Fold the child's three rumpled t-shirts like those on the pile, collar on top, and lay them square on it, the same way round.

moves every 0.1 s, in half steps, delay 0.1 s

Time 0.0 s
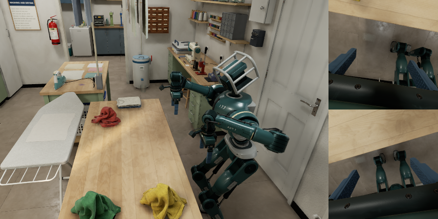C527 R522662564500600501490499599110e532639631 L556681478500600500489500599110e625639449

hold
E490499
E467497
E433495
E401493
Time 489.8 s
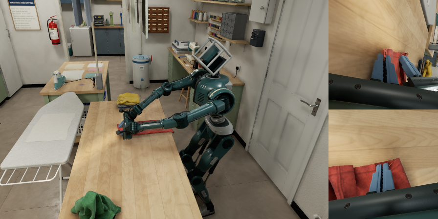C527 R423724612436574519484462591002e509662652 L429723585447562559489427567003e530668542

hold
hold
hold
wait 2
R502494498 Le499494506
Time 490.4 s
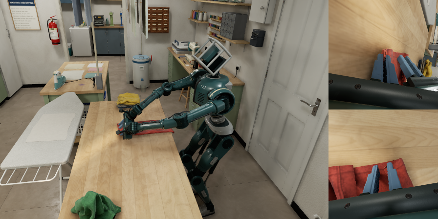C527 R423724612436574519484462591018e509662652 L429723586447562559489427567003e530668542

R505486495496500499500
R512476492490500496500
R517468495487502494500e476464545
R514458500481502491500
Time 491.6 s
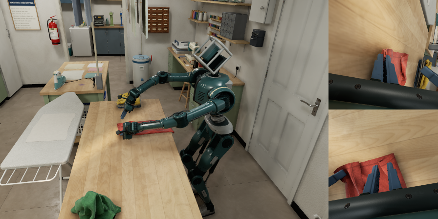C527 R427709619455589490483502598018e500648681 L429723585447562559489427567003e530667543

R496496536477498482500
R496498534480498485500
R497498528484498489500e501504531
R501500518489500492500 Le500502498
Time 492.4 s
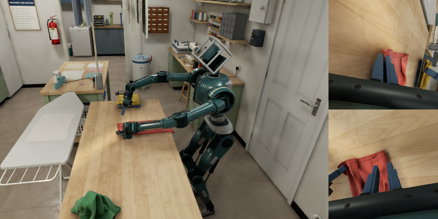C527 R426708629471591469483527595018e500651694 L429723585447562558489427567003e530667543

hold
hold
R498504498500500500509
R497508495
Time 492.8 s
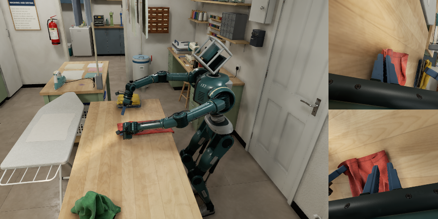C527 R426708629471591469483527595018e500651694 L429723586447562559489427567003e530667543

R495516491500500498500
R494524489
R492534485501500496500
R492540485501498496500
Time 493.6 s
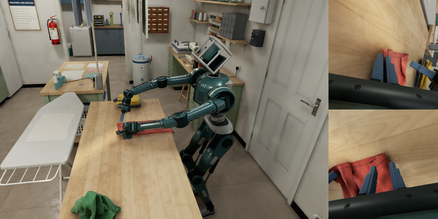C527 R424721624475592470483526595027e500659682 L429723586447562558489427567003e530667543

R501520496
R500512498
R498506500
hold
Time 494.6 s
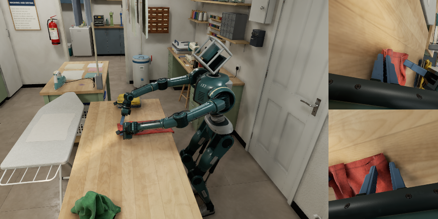C527 R424726623474592472483524596027e501662678 L429723586447562559489427567003e530667543

R498504498
R500504498
R500504500
hold
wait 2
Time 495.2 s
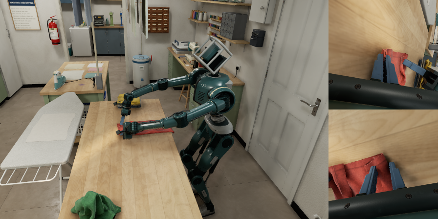C527 R424726623474592472483524596027e501662677 L429723586447562559489427567003e530667543

R500504498500500500490
R500504498500500500490
R500504498500500500490
R498502500500500500492
R498502500500500500494
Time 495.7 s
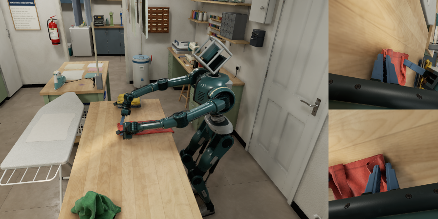C527 R424727623474593473483524596013e501662677 L429723586447562559489427567003e530667543

hold
hold
R500504500
hold
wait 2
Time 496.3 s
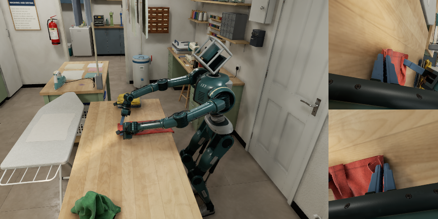C527 R424727623474592472483524596005e501663676 L429723586447562559489427567003e530667543

hold
R500504500
hold
hold
hold
hold
hold
hold
hold
hold
hold
hold
hold
hold
hold
hold
hold
R500506500
hold
R500504500
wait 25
R500502500498498500500 L500498500
R502498500496496501500 L502496500500502502500
R504492503491494503500 L504492501497502504500
R506482501486492502500 L506488503495504503500
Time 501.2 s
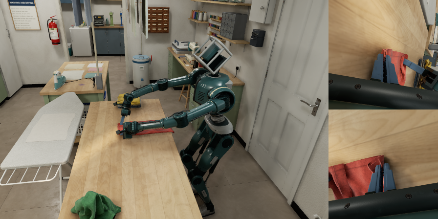C527 R424727623474592471482525595005e501663678 L430722585447561559490427567003e530667543

R508474501481486505500 L510482504495508507500
R508468501478482509500 L513478504492512511500
R510468504480478511500 L516474503492516513500
R512466504482476511500 L515472505492520513500
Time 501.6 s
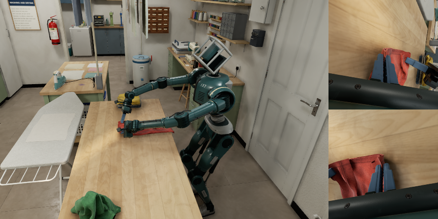C527 R426722623474586457472536589004e500663690 L432719586447561559498430571003e531665539

R513468504482478511500 L514470502492522513500
R515468505480478511500 L515468505491522515500
R518470503482476511500 L516470503491522515500
R518468501482476513500 L517470505491522517500
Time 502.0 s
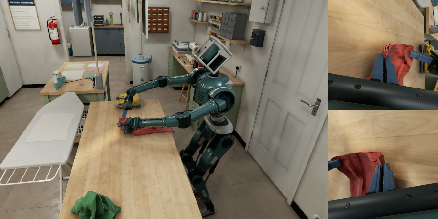C527 R428715624476577441455544577004e502665701 L435712587450560563515435574003e533663535

R520470501487478516500 L520470503491522519500
R522470504491478517500 L521470506492522521500
R524468504493478519500 L523472506492522521500
R528472505495478519500 L527472507490522521500
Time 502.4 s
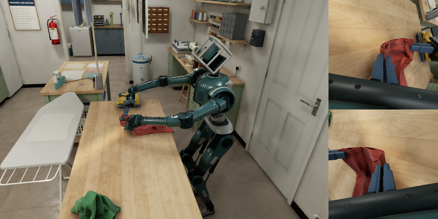C527 R432708625479568430438546564004e504667708 L439706588453558566536444574003e536661531

R530472505495478519500e510498534 L529472507490522521500e516484476
R532472503495478519500 L531472507490522521500
R532472503495478519500 L532474505490522521500
R534472504495478517500 L532474505490522521500
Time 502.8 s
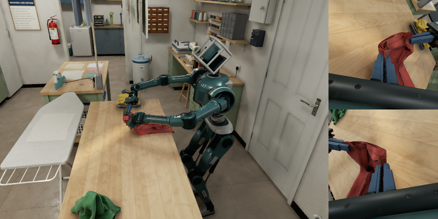C527 R438702626481562424422538551004e506667716 L445700590455556570555456571003e540659526

R536476506495478517500 L536478506492522521500
R535480508495476519500 L537480506492522521500
R535482508495478519500 L538484504490522521500
R534482506497478520500 L536484506490522521500
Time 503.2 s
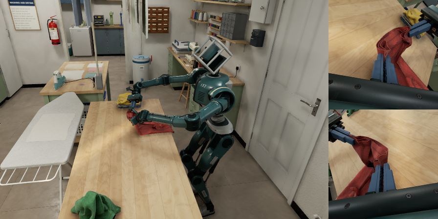C527 R446697627485557419411527535004e509669722 L452695591458554573572471563003e544659521

R536484506498480522500 L537486506492520523500
R537486506498480524500 L537488506492518523500
R537486508498480526500 L537488508492518525500
R537488510498482526500e517498529 L535488510492520523500e519498483
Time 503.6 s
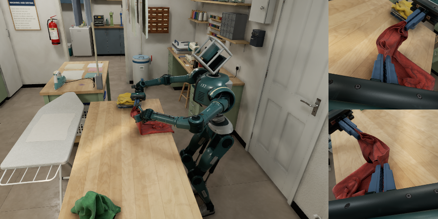C527 R453693629489553416403513521004e512671727 L460692592460552575584488553003e549659517

R539490509500482524500 L537488508492520523500
R543490509500480526500 L541488509494520525500
R543492507500480526500 L541492509494518525500
R541494507500482524500 L541494507492518525500
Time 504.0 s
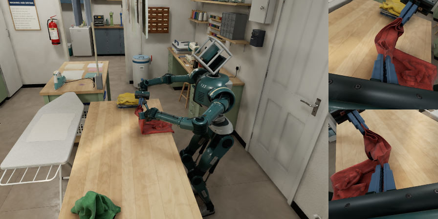C527 R461691631491550414400493507004e516671734 L468689594461549578591506541003e554660513

R543496507500482524500 L543494507492518525500
R545498508500482526500 L543496507492518525500
R545500508500484526500 L543498507492516525500
R543504507500486526500 L545502508490514525500e527496484
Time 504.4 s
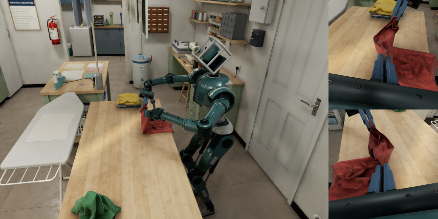C527 R470690633493548413403475494004e521672739 L477688596463547580592526528003e560661510

R541508509501488529500 L543508509489512527500
R543512511501488531500 L543510511489512529500
R545516510501488529500 L545518512489512527500
R545520508501488529500e530494525 L545522510489512527500
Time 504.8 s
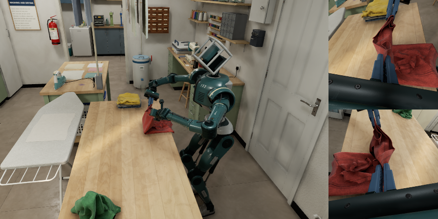C527 R479691635491547412412455485004e527673745 L487689598461546579588545517003e566661507

R545522508501488529500 L545526508489512527500
R547526510503488529500 L547524510487512528500
R545526508503488529500 L547526510487512528500
R542524505501488529500 L543524507489512527500
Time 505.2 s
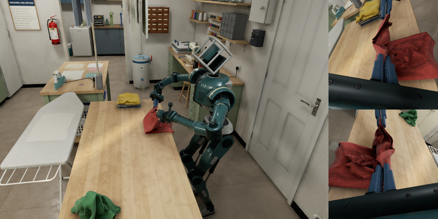C527 R489696637489545412425437477004e534672750 L496694601459545579578563505003e572662504

R542524505501488529500 L541524507489512527500
R541526509503488529500 L543526507487512526500
R541530509503488529500 L543530509487512526500e519498495
R539534507504488527500 L543534509487510526500
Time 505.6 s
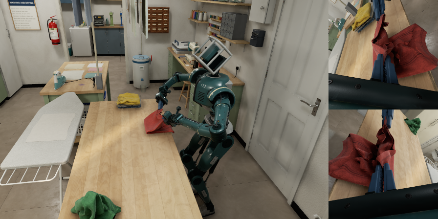C527 R498701638487544411443423471004e540672754 L506699602456544579563577492003e578664503

R542538505504488527500 L543536511487512526500
R544540503503488529500 L541540511487512526500
R541538507505490529500 L539538509486512526500
R537532506505490529500 L537534506486510526500
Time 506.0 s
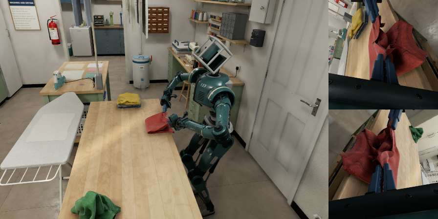C527 R507709640485543411463414465004e545671757 L515707605455543578546586480003e582666502

R538534504505490529500 L536536506486510526500
R536538504506490527500 L534538506486510526500
R528534505504492523500 L528534503486508522500
R520526503503492519500 L522528502489506516500
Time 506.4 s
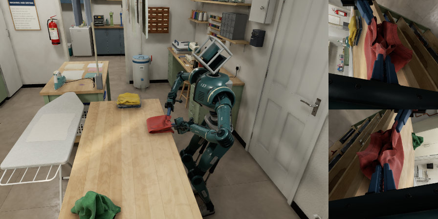C527 R514716641483542411485410460004e548672758 L523715606452542577528590467003e587672503

R514518502504494513500 L514518500494504511500
R510512504503498509500 L508512501497502508500
L504508501497502506500
R502502500
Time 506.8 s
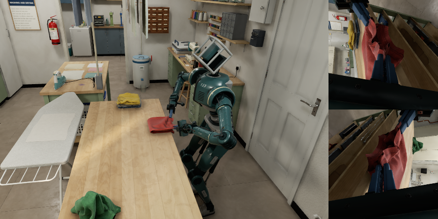C527 R518720642481542411497409458004e550673758 L526719607451542576518591462003e591675503

hold
hold
hold
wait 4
R500500500500500500514 L500500500500500500515
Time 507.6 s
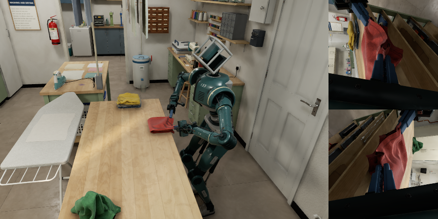C527 R518721642481542411497409458004e551673759 L526720607451542576517590461003e591676504

hold
hold
hold
hold
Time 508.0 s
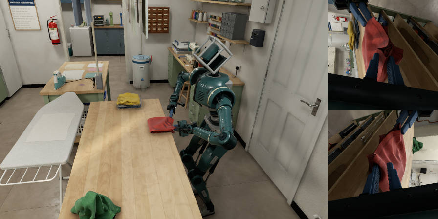C527 R518721642481542411497409458018e551673759 L526720607451542576517590461018e591676504

hold
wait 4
Re492494501
Re486486500
Re484484499
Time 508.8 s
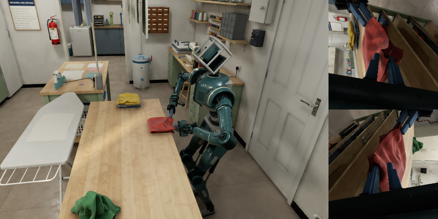C527 R518721642481542411497409458018e550673759 L526720607451542576517590461018e591676503

Re484484499
hold
Re488486498
hold
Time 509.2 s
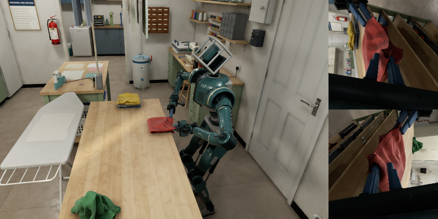C527 R518721642481542411497409458018e547670758 L526720607451542576517590461018e591676503

Re486486498
R500502500
hold
Re492490499
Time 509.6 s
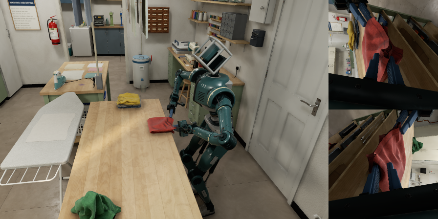C527 R518721642481542411497409458018e545667758 L526720607451542576517590461018e591676503

hold
hold
Re492494499
hold
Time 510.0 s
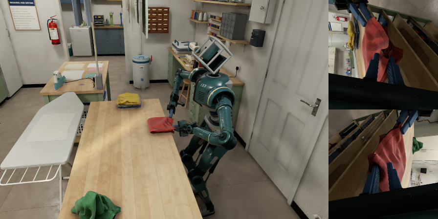C527 R518721642481542411497409458018e543666757 L526720607451542576517590461018e591676503

Re492490499
hold
hold
Re490492498
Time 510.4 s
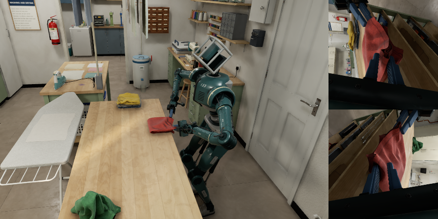C527 R518721642481542411497409458018e542664757 L526720607451542576517590461018e591676504

R502498502 L500498498
R501496506 L501498494
R504496513500500502500 L504494488
R506496523 L510492479
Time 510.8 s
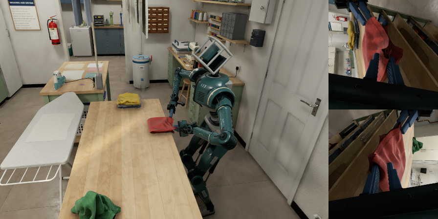C527 R518720643481542411497409458018e542663757 L527720606451542576517590461018e591675503

R509494532502498502500 L513492470498502502500
R508494538501498504500 L516494462495504503500
R508496540501498506500 L517496460495504503500
R506500539503496507500 L514498464495502503500
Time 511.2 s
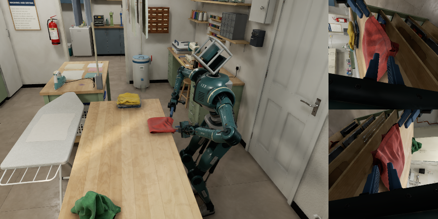C527 R520719650481542411500410457018e549660761 L530718599452543576515590459018e594667501

R500502535503496507500 L509502469495502505500
R497506532503496507500 L509508473495504505500
R499508532503496507500 L507510473495504505500
R497514528505494509500 L508518475493506507500
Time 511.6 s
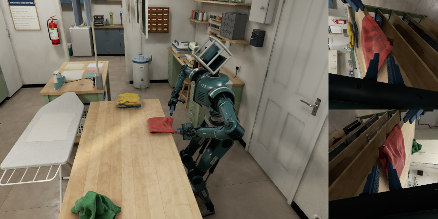C527 R520720657481543412506411455018e557657764 L532719592451544576511589455018e596657499

R496522522506494511500 L508524479490506509500
R496522513505496509500 L504522487493506507500
R497516508503498507500 L503516492495504505500
hold
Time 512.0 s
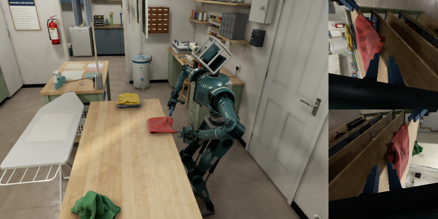C527 R519724661482544412513413453018e558656764 L533723589452545575504587450018e597654499

hold
hold
R500502498500498500540 L500502502500500500540
R501504494500498502540 L499504504500500500540
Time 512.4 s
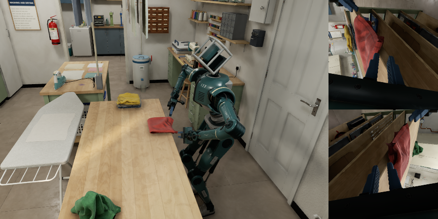C527 R519724661481545412515413453018e558656764 L533723588452545575503586450018e597655499

R499504492500498502540 L499504506500500502540
R499504492500500502540 L497504508499502504540
R499504492502500502540 L498504510497502504540
R502504490501498504540 L496504510498502502540
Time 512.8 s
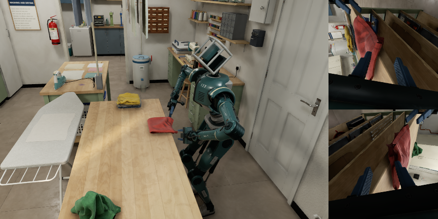C527 R519725660482544412516413453053e557658764 L533724590452545575501586449054e596656499

R502502488499498504540 L498504510500502502540
R500504490500498502535 L496504510499500504534
R500506490500498502500 L498504510499500504500
R500506490499498504500 L498502510
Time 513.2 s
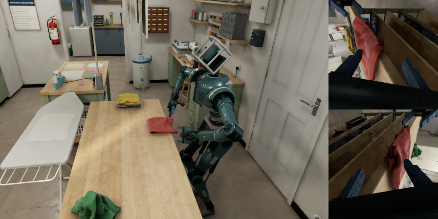C527 R519726657482544412519414453089e555659763 L532725592451545575499586448090e596660500

R502504488 L496502510499502504500
R500504488499498504500 L498504510499502504500
R500504490 L496504510499502504500
R500504490500500502500 L496504512
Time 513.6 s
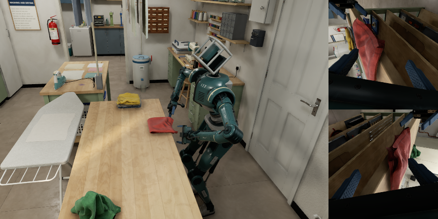C527 R519727655482543412522414454102e554662762 L532726594451544575496585448101e596663500

R500504488501498504500 L496502512499502504500
R502502488 L498502510
R502502488499498504500 L498502510499502504500
R502502488 L498504510
